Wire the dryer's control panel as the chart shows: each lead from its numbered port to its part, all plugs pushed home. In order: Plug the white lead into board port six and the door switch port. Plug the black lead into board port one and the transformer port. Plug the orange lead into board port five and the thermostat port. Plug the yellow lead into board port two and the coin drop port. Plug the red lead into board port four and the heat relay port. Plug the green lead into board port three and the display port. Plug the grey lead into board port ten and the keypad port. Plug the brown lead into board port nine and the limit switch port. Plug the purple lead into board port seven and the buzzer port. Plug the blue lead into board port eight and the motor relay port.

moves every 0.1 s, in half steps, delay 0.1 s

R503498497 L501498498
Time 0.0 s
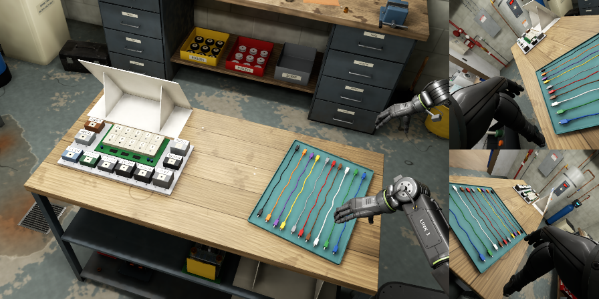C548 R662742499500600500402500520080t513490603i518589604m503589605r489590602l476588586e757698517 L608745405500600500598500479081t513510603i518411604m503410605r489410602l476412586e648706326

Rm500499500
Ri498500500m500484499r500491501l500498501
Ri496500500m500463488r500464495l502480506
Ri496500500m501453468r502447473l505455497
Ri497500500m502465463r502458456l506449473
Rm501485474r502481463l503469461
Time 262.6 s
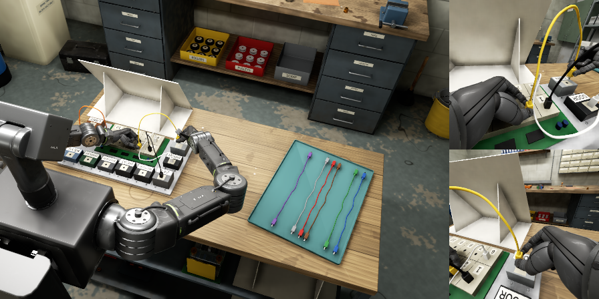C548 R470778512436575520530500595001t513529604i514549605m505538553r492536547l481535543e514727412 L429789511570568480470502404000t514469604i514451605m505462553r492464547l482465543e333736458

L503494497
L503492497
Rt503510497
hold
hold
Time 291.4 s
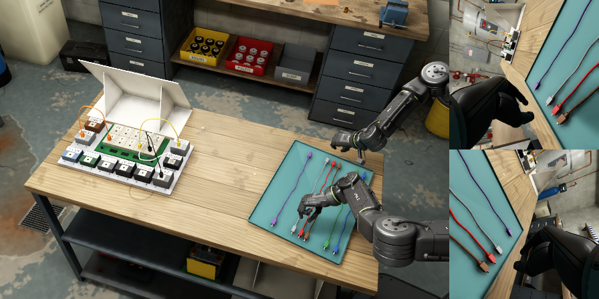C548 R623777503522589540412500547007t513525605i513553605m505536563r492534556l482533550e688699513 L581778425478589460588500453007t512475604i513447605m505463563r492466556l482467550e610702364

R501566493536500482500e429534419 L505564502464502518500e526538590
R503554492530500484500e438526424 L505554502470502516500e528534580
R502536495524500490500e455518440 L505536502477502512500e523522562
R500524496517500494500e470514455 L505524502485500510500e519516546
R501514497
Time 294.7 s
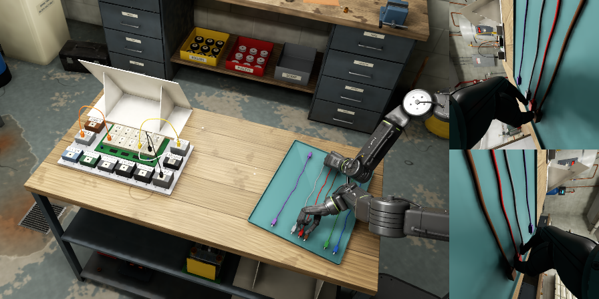C548 R623796501534571562412501547007t513525605i513553605m505536563r492534556l482533550e672710493 L583795424466571438587500451006t513474604i513447605m505463563r492466556l482467550e617710384

Lt504503501
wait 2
R503500501 Lt504503501
L498502501
L495502503
R502502499 L491502505t504503501
L491502505
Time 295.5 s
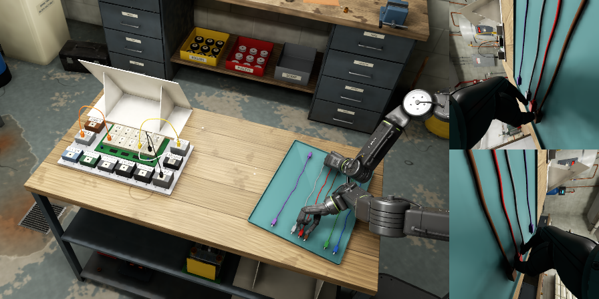C548 R623797502534571562412501547007t513525605i513553605m505536563r492534556l482533550e672710493 L582795424466571438588500452008t512476605i513447605m505463563r492466556l482467550e617710384

L493504504
R502502499 L494506501t505499499
L497508499t505497499
R502498499 L502498499500500500500t506496499
Lt507494499
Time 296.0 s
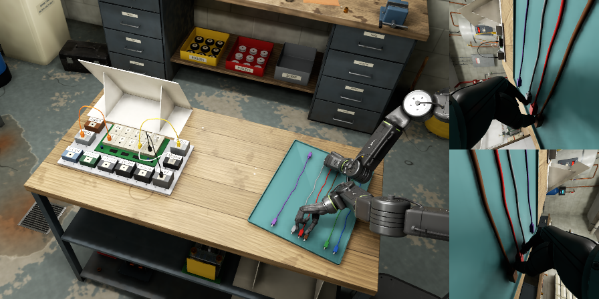C548 R623797502534571562412501547007t513525605i513553605m505536563r492534556l482533550e672711493 L581795425466570438588499452012t511480605i513447605m505463563r492466556l482467550e617711385

Lt507494499
Lt506494499
hold
hold
Lt504499500
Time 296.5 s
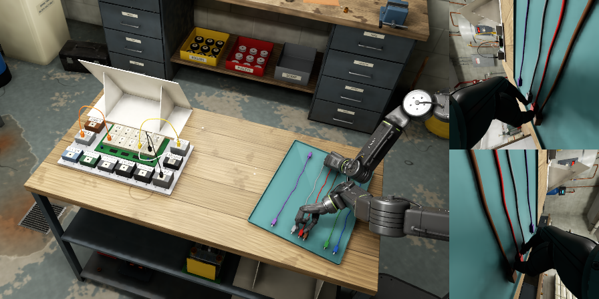C548 R623797502534571562412501547007t513525605i513553605m505536563r492534556l482533550e672710493 L581795425466570438588499452005t514472604i513447605m505463563r492466556l482467550e617711385

hold
Lt501502501
Lt500502501
Lt499503501
Lt498502501
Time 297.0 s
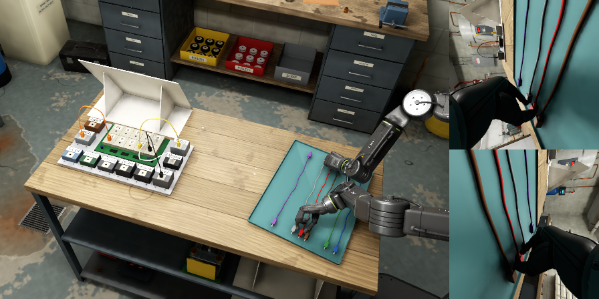C548 R623797502534571562412501547007t513525605i513553605m505536563r492534556l482533550e673710493 L581795425466570438588499452006t516473604i513447605m505463563r492466556l482467550e617711385

Lt497501500
Lt497501500
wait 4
L501500497
R502500499 L501502497
L500504496
L501504497
L503506496
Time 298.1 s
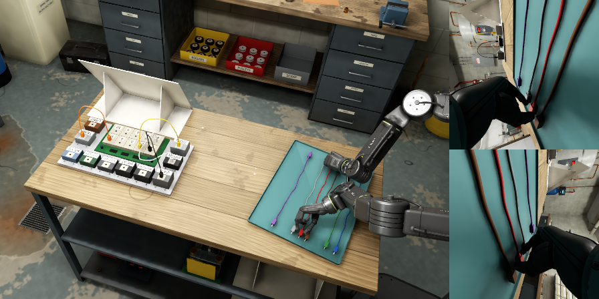C548 R623797502534571562412501547007t513525605i513553605m505536563r492534556l482533550e673710493 L581795425466571438588499452007t513475605i513447605m505463563r492466556l482467550e617711385

R502500499 L505506497
L504508495i500499500
R502500499 L503506496
L502506499
L502504499
